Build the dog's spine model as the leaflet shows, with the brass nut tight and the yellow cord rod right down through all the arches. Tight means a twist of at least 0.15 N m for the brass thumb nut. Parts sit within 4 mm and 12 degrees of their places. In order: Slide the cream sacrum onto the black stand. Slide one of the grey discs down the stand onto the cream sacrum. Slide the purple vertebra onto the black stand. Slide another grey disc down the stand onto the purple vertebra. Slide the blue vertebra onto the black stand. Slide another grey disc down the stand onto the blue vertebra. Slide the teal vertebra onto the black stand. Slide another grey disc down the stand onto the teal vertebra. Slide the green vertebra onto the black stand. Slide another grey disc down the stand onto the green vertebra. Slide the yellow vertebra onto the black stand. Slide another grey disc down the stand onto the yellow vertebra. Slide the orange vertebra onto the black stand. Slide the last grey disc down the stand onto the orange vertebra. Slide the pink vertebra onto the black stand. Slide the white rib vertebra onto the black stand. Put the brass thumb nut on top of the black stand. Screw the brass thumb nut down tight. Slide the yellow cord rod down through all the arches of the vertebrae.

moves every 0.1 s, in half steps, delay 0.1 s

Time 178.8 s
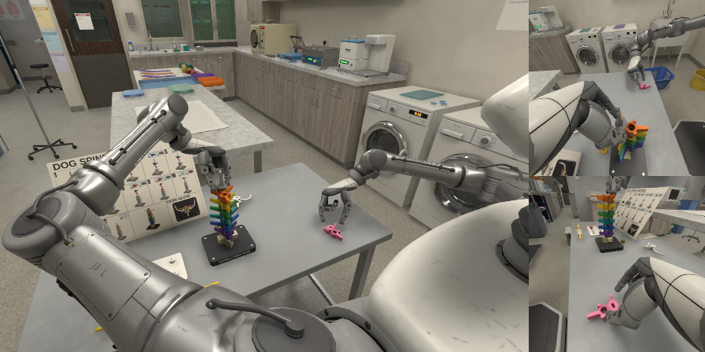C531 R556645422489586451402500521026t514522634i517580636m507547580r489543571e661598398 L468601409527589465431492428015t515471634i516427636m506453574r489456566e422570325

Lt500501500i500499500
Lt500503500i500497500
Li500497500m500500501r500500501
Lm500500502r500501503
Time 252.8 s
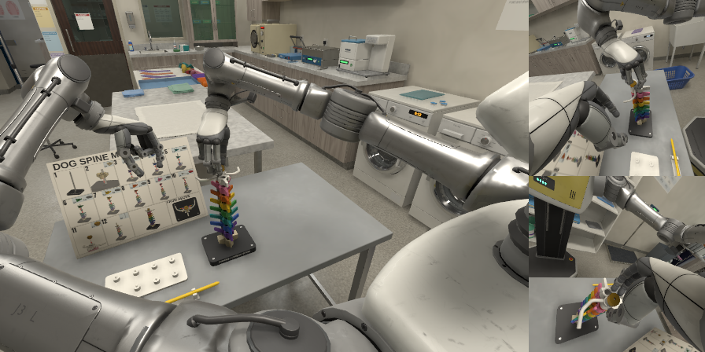C531 R469586409500600500478500402034t515526634i525575635m507575635r489543571e547547396 L429578392528594481443500418021t514476634i517424636m507453580r489457571e411560301

hold
hold
hold
R506496497
R508492499t500501500i500499500m500498500
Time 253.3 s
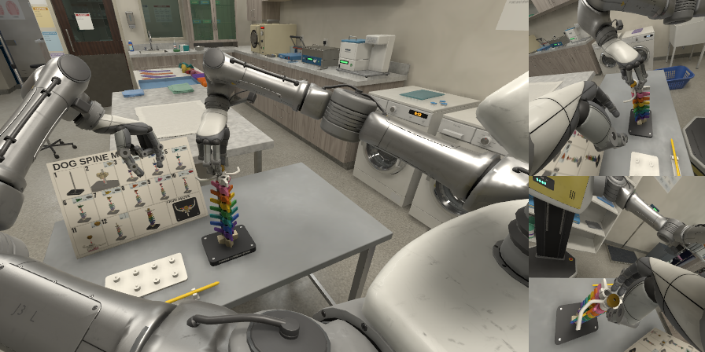C531 R468586408500600500478500402034t515526634i525575635m507575635r489543571e548547396 L429578392528594481443500418021t514476634i517424636m507453580r489457571e411560302

Rt501504501i500495500m500495500
Rm500495500
Rt501504500i500495500m500495500
Rt501505500i500495500m500495500
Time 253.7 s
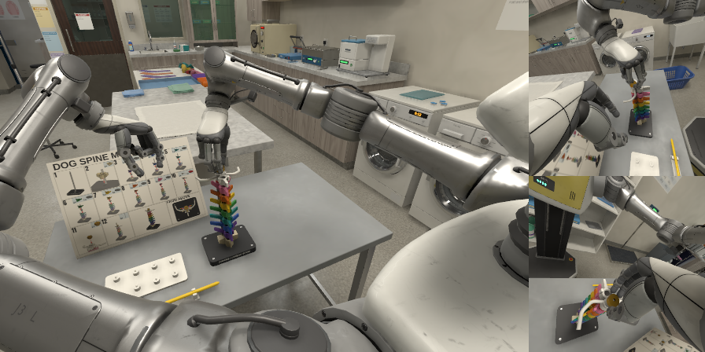C531 R469585408500600500478500403025t515529635i525571635m507570635r489543571e548547396 L429577392528594481443500418021t514476634i517424636m507453580r489457571e411560302

Rt501505500i500495500m500495500
Rt501504500i500495500m500500499
Rt501508498i499496499m499495498r500500499
Rt502524491i498489496m499487494r500500497
Rt504536483i497482492m499481491
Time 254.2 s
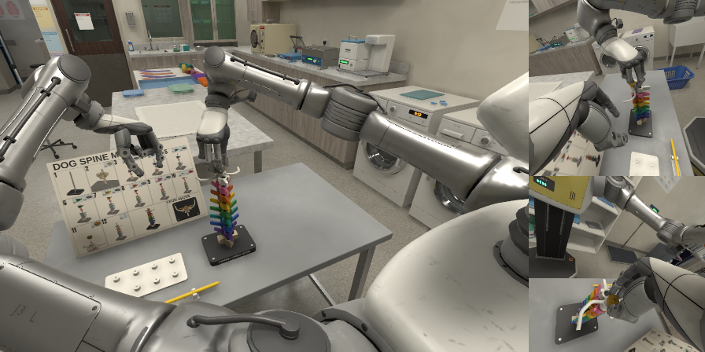C531 R469585408500600500478500403018t516533634i526567636m507568635r489543571e548547396 L429578392528594481443500418021t514476634i517424636m507453580r489457571e411560302

Rt503529488i498486494m499485493r500500497
Rt503527489r500500497
Rt502527489i497486495r500500497
Rt503528488i497485494r500500497
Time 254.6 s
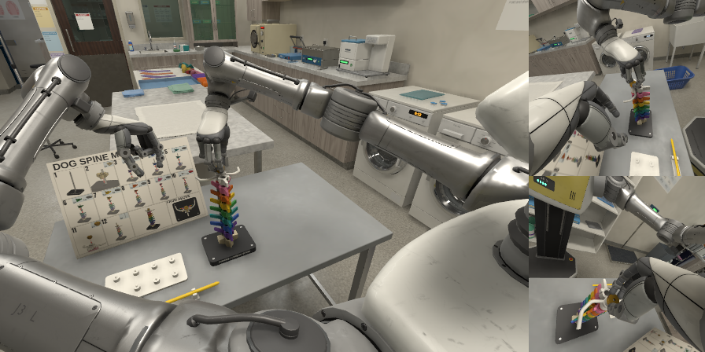C531 R469585408500600500478500402016t516535634i526566635m506567635r489543567e548547396 L429578392528594481443500418021t514476634i517424636m507453580r489457571e411560302

Rt503529488m500485493r500501497
Rt503530487i497484494m500484493r500501497
Rt503531487r500501497
R506498497500508500500t503532486i497483494m499483492r500501498e504496501
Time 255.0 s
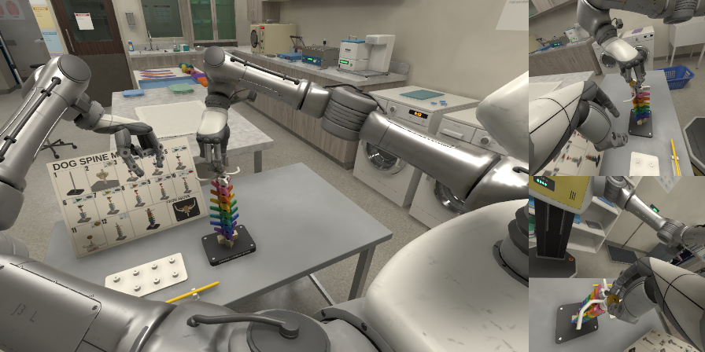C531 R469585408500600501478501402016t516535634i526566635m507567635r489544563e548547396 L429578392528594481443500418021t514476634i517424636m507453580r489457571e411560301

R506500497500524500500t503533486e528500522
R506500497498538502500t503533485i497482493r500502499
R506500497498544502500t503535483i496481492m499482491
R506500497498548502500t504538481i496480491m499480490
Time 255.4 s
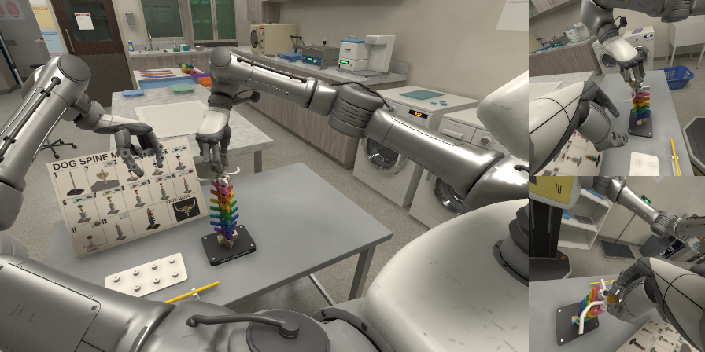C531 R469585408500600501463501407015t516535634i526566635m506566635r489546561e554547401 L429578392528594481443500418021t514476634i517424636m507453580r489457571e411560301

R506502497498550500500t503537482e558500531
R506506499498550500500t504533483i498484493m500481490
R506506499498550500500t504533482m500481490
R508506499500550500500t504533483
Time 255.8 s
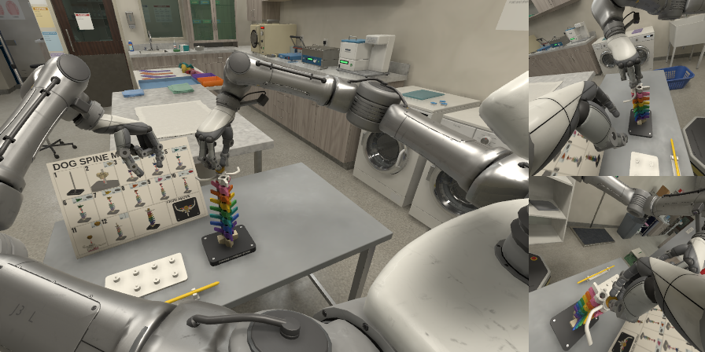C531 R468584408500600500430500429006t517541632i526561633m508565635r489547560e570545409 L429578392528594481443500418021t514476634i517424636m507453580r489457571e411560301

R510506496500550500500t504533483i496485494e545480513
R510506496500550500500t504533483e538474508
R508506497498550500500t504533483e535474505
R508506497498550500500t504533482e529472502
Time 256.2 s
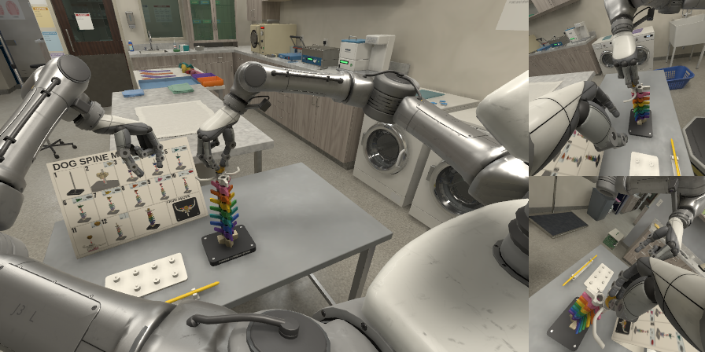C531 R468584408500600501411500455006t517541632i526561634m508565635r489547560e577540411 L429578392528594481443500418021t514476634i517424636m507453580r489457571e411560301

R508506497500548500500t504533482e522466497
R507506495500548500500t504533482
R507506495500550498500t504533482
R507506495500550498500t504533482
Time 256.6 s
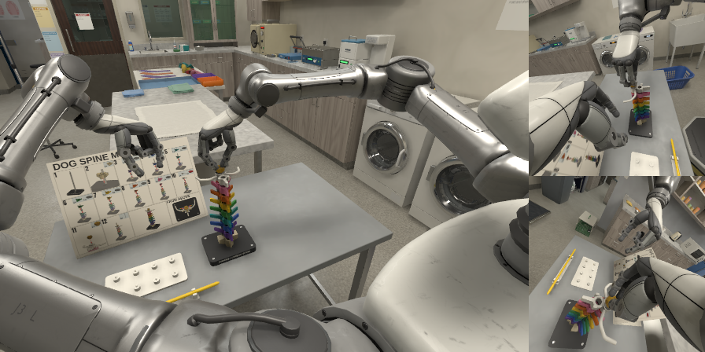C531 R469584408499600500401499489006t517542632i526561634m508565635r489547560e583532411 L429578392528594481443500418021t514476634i517424636m507453580r489457571e411560301

R507506495502550498500t504533482
R507506495500550498500t504533482
R507506495500550498500t504533482
R507506493500550498500t504533482e477478483
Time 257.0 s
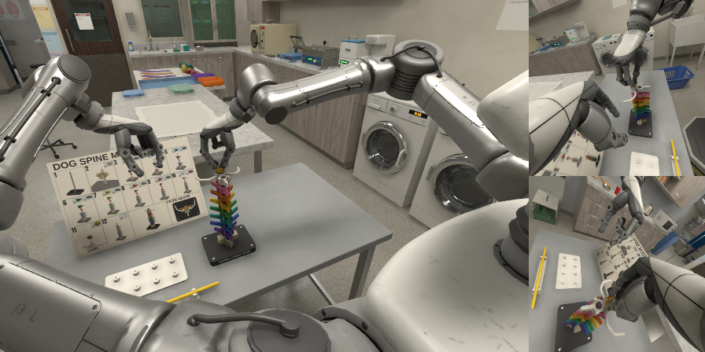C531 R469584408499600500403499525006t517542632i526561634m508565635r489547560e583525408 L429578392528594481443500418021t514476634i517424636m507453580r489457571e411560301

R505506493500550498500t504533482e473480482
R505506493500550498500t504533482
R505506493500550498500t504533482
R505506493500538498500t504533482
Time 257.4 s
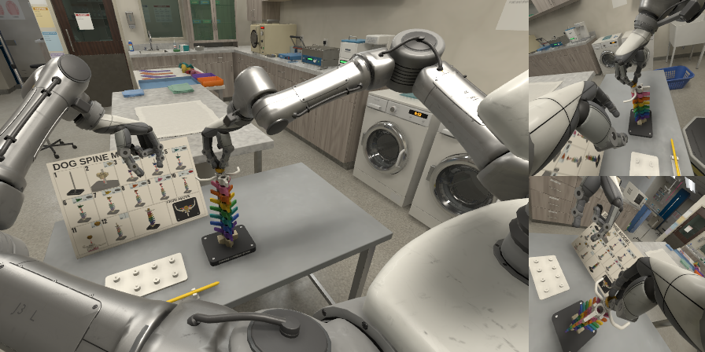C531 R469584408499600500419499558006t517542632i526561634m508566635r489547560e579520404 L429577392528594481443500418021t514476634i517424636m507453580r489457571e411560301

R505506493501520496500t504533482
Rt504533482
R505506495500500498500t504533482
Rt504533482
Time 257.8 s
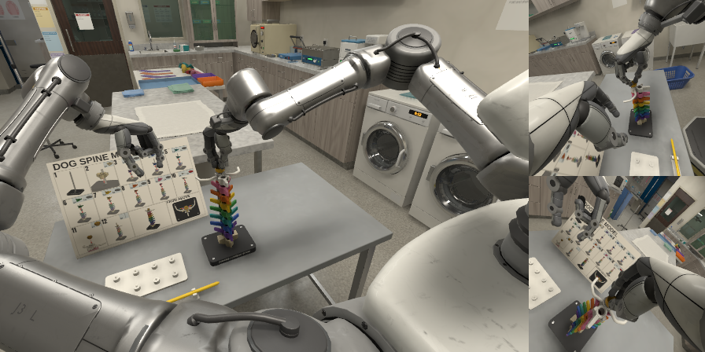C531 R469584408499600501431499572006t517542632i526561634m508566635r489547560e576518402 L429578392528594481443500418021t514476634i517424636m507453580r489457571e411560301

Rt504533482
R505506495500508498500t504533482
R503506493500522498500t504533482
R503506493497536496500t504533482e464492479
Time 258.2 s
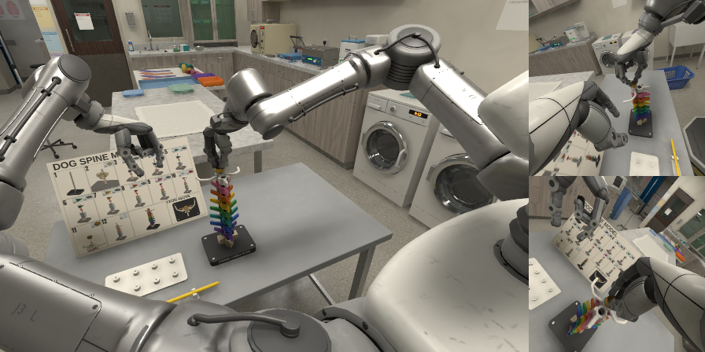C531 R469584408499600501432499573006t517542632i527561634m508566635r489547560e576518402 L429578392528594481443500418021t514476634i517424636m507453580r489457571e411560301

R503506493497542496500t504533482
R503506493500544498500t504533482
R503506493500546498500t504533482
R503506493500536498500t504533482
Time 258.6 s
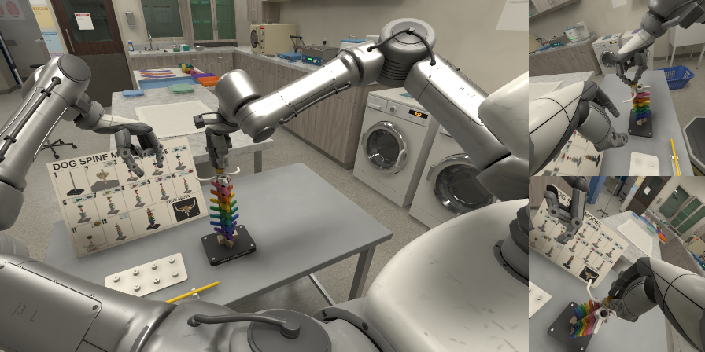C531 R469584408499600500455499589006t517542632i527561634m508566635r489547560e569516398 L429578392528594481443500418021t514476634i517424636m507453580r489457571e411560302

R503506493500518498500t504533482
Rt504533482
Rt504533482
R503506495498502498500t504533482
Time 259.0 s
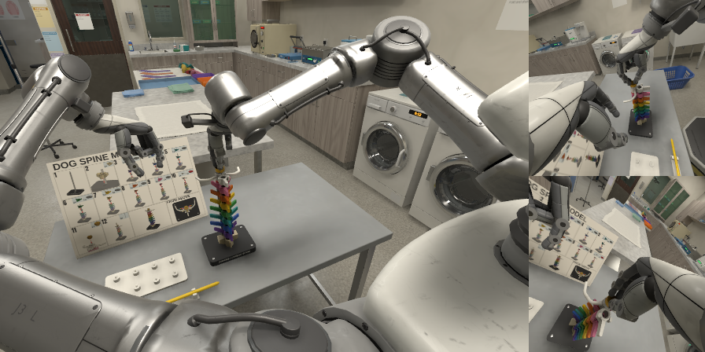C531 R469584408500600501470499595006t517542632i527561634m508566636r489547560e565515395 L429577392528594481443500418021t514476634i517424636m507453580r489457571e411560302

Rt504533482
Rt504533482
R503506493500510498500t504533482
R503506493498524498500t504533482e471500482
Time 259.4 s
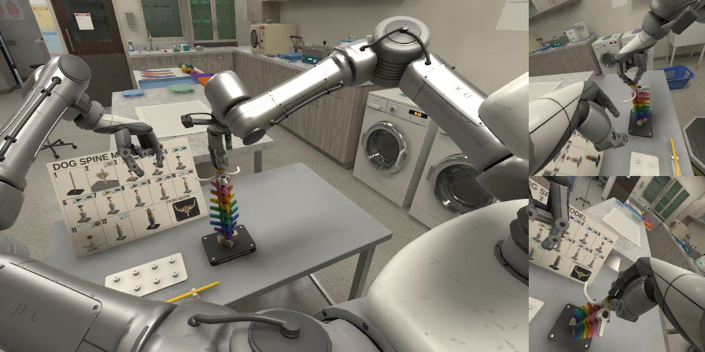C531 R469584408500600501470499596006t517541632i527561634m508566636r489547560e565515395 L429577392528594481443500418021t514476634i517424636m507453580r489457571e411560302

R503506493498536498500t504533482
R503506493500544498500t504533482
R503506495500548498500t504533483
R504508497498548498500t504532483
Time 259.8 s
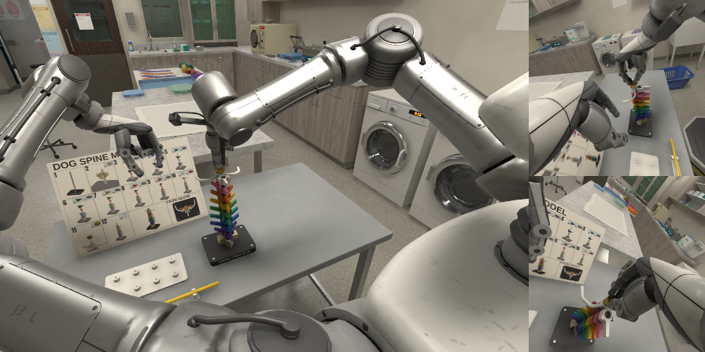C531 R469584408500600500500500600006t517542632i527561634m509568636r489547560e558515389 L429577392528594481443500418021t514476634i517424636m507453580r489457571e411560302

R506508497500538498500t504532483
R506508497500520498500t504532482
Rt504532482
Rt504532482
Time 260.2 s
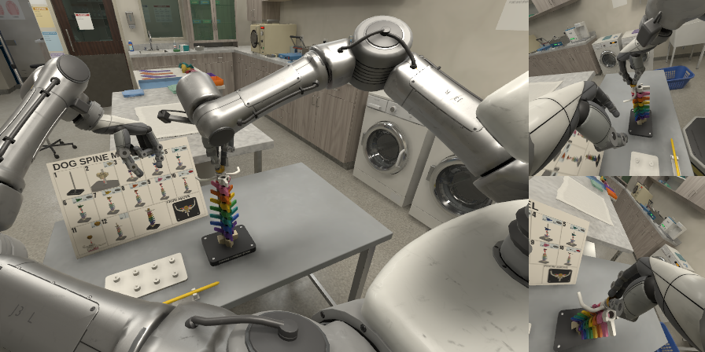C531 R468584408500600500515500599006t517542632i527560634m509568636r489547560e554516387 L429578392528594481443500418021t514476634i517424636m507453580r489457571e411560302

Rt504532482
Rt503528485i495488494m497479490r500499501
Rt500512495i497497498m498490495r500498504
Rt498491501i499509501m499502498r500499507
Rt497483503i500514502m499506500r500498509
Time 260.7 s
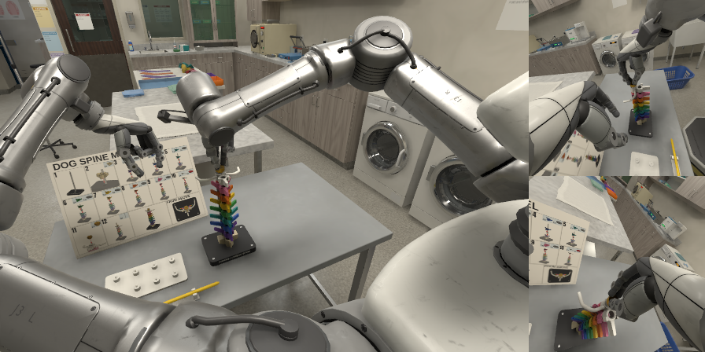C531 R468584407500600500515500599007t517543631i527561634m509570635r489545565e553516387 L429578392528594481443500418021t514476634i517424636m507453580r489457571e411560302

R510506498t497481503i500516502m499507500
Rt497482502i500514501m498505500
R504498497500502500500t499495500i498504500m498501500
Rt500501500i499499500
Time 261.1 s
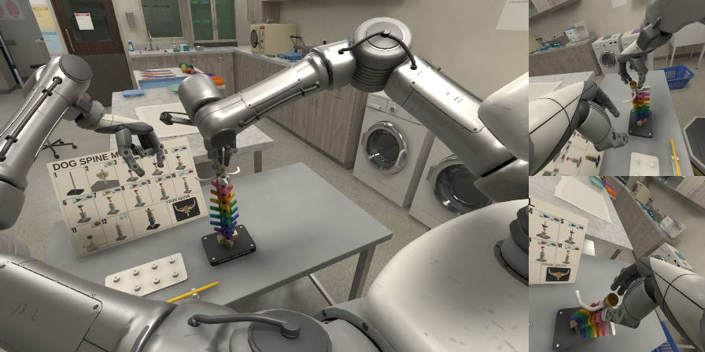C531 R469586408500600500517500599039t514523634i526579635m507576635r489544571e553516387 L430577392528594481443500418021t514476634i517424636m507453580r489457571e411560302

Ri499497500m500499500
Rt500503500
Ri500499500
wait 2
R502498500
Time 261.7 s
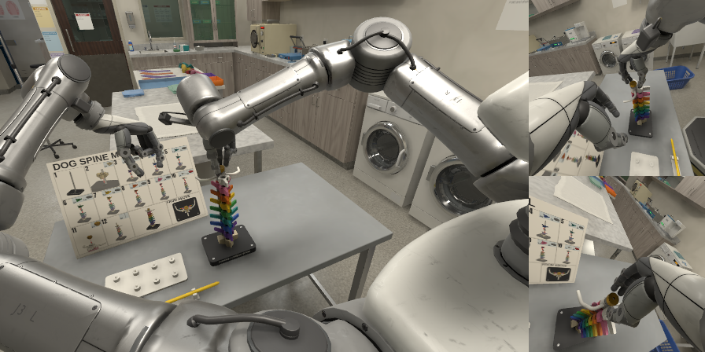C531 R469585407501600500517500599033t515526634i526575635m507575635r489544571e553516387 L429577392528594481443500418021t514476634i517424636m507453580r489457571e411560302

hold
Le504520512
Le505538521
Re494504499 Le511552531
Le514556536
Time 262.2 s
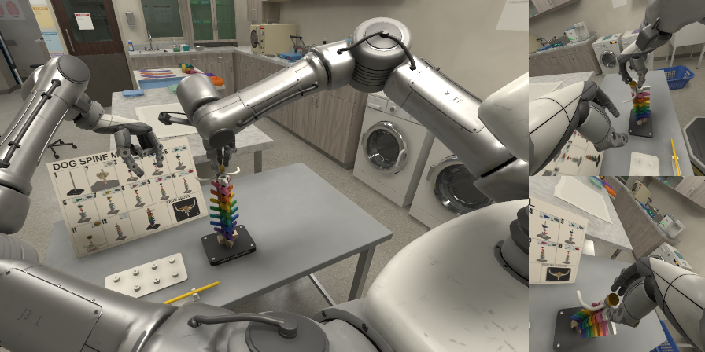C531 R469585408501600500517500599033t515526634i526575635m507575635r489544571e553516387 L429577392528594481443500418021t514476634i517424636m507453580r489457571e412566304

Le516552536
Le515538530
hold
hold
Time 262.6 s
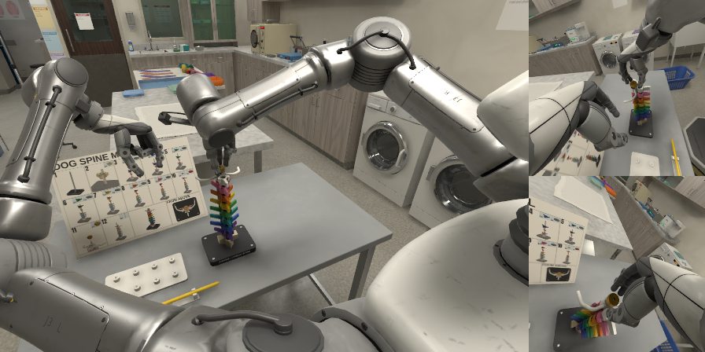C531 R469585408501600500517500599033t515526634i526575635m507575635r489544571e553516387 L429577392528594481443501418021t514476634i517424636m507453580r489457571e414574308

hold
R506478499 L496514486500492498500t501495500i500504500
R517460503 L489534469499484494500t501495499i500505499
R553460512500498502500 L475560445498474490500t500498500i499502500
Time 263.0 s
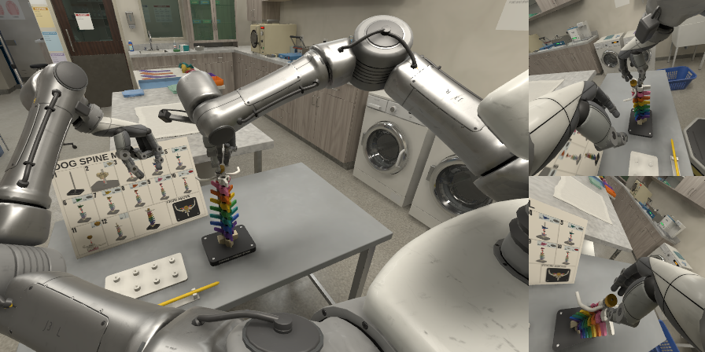C531 R470581408500600500517500599033t515526634i526575635m507575635r489544571e555514387 L428581389531593482448501415016t515472634i517427635m507453580r489457571e412577304

R587474525501492504500e587468537 L468580428498464488500t500499500i500502500
R592486534497480509500 L467592422498458486500t500495499i500505499m500500498r500500498
R580492534496470511500 L467594420498458486500t500499500i500502500m500500501r500500501e497566367
R562496531494462513500 L463594421497460484500i500499500m500500501r500500501e506554371
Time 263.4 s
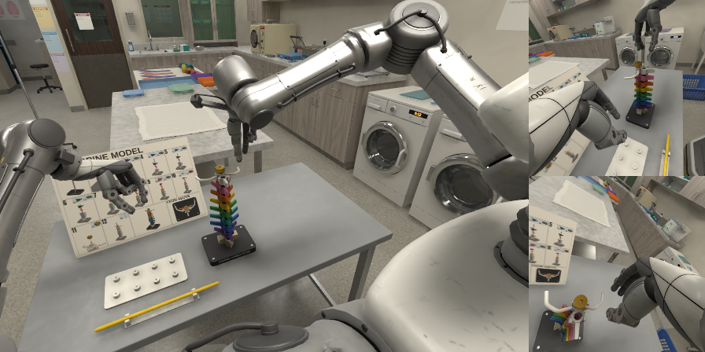C531 R485578413496600499507501600033t515526634i526575635m507575635r489544571e570509393 L422597376542590490471503404011t515469634i517430635m507453579r489457570e409587284

R549500529494460515500 L463596421497460484500e514546374
R543500528495458517500 L463594421498460486500
R543500528495458517500 L465594419496458486500
R545498529495458517500 L467596418496458485500i499500500
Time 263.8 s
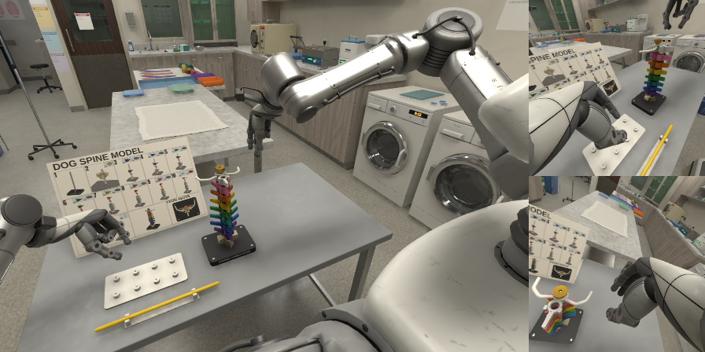C531 R494578419486599493477504597033t515526634i526575635m507575635r489544571e594512403 L414617360552585504501504400014t515470634i517428635m507453580r489457571e412597255

R545498529495458519500 L467596420497460484500
R543500530495458519500 L467596418498460486500
R541502530495460517500e580536509 L467588420500460488500
R536500525494466515500 L476568437501470492500
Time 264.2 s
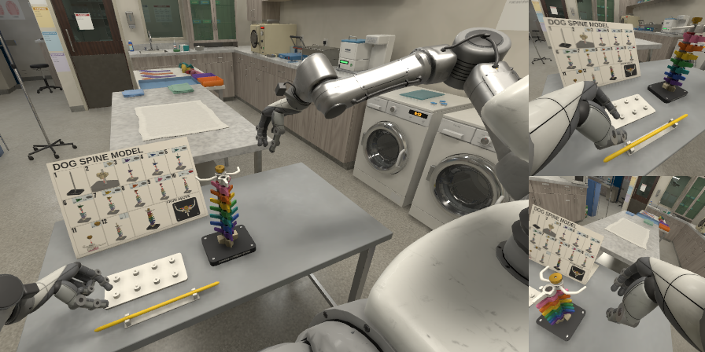C531 R503578426477596483445502583033t515526634i526575635m507575635r489544571e619522409 L406639342558578522535501406014t515471634i516428635m507453580r489457571e425606228

R527498520496474513500 L485544458501480494500
R516500512497486507500 L493520481
hold
hold
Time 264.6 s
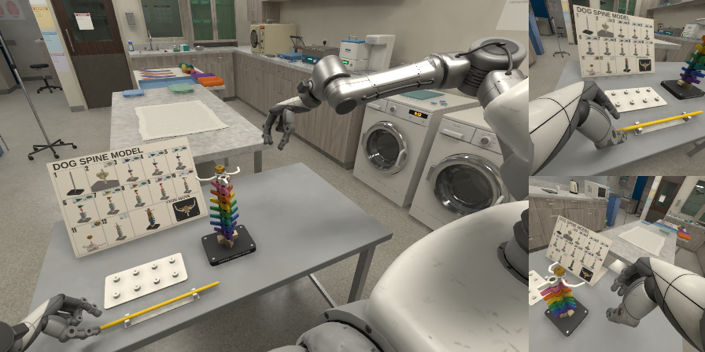C531 R506578428474594478435500576033t515526634i526575635m507575635r489544571e626525409 L404645336558576528543500410014t515471634i516428635m507453580r489457571e429609223

hold
hold
hold
R504498501
R505498503 L504498501
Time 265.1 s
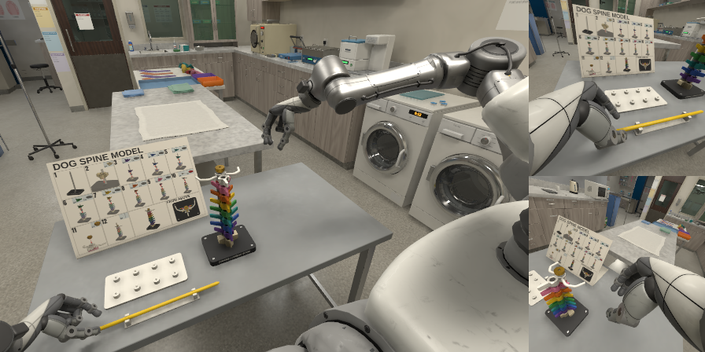C531 R506578428474594478435500576033t515526634i526575635m507575635r489544571e626525409 L404645336558577528543500410014t515471634i516428635m507453580r489457571e429609223

hold
hold
hold
L500508500
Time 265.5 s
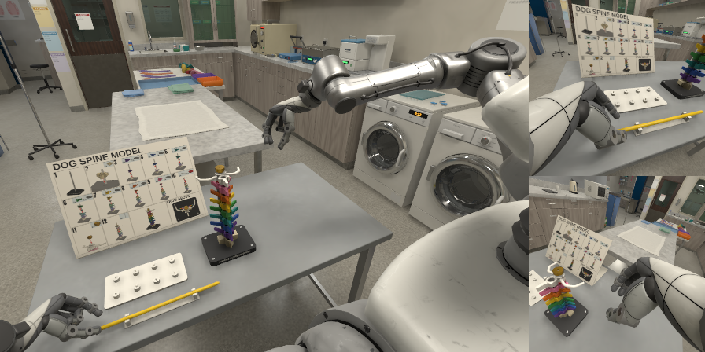C531 R507578429474594478435500576033t515526634i526575635m507575635r489544571e626525409 L404645337558577528543500410014t515471634i516428635m507453580r489457571e429609223

L498518500
L498524500
L500524498
L502520498
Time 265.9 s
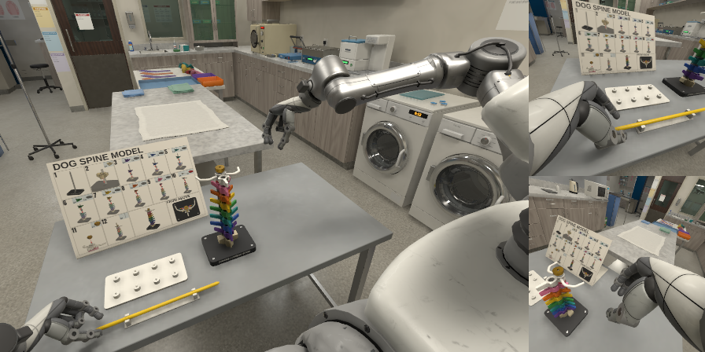C531 R507578429474594478435500576033t515526634i526575635m507575635r489544571e626525409 L403649337558576528543500410014t515471634i516428635m507453580r489457571e429611224

L502516498
L502508500
hold
hold
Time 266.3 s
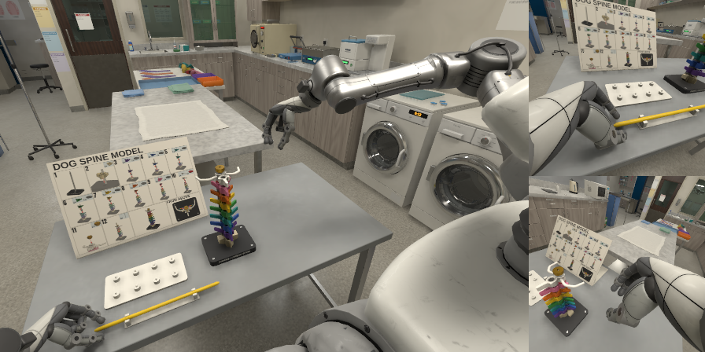C531 R507578429474594478435500576033t515526634i526575635m507575635r489544571e626525409 L403653337558576528543500410014t515471634i516428635m507453580r489457571e430613224

Lt500498500i500501500
Lt501495500i501505500
hold
Lt501496500i500505500
Lt501496500i500505500
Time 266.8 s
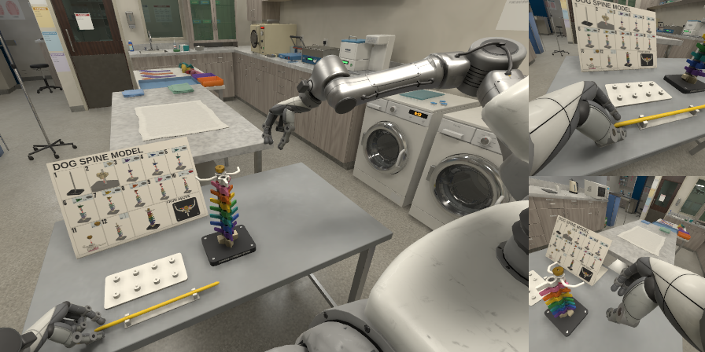C531 R507578429474594478435500576033t515526634i526575635m507575635r489544571e626525409 L403653337558576528543500410007t516466634i517433635m507453580r489457571e430613224

Li500505500
Lt501496500i501505500
Lt501496500i501505500
Lt501496500i501505500
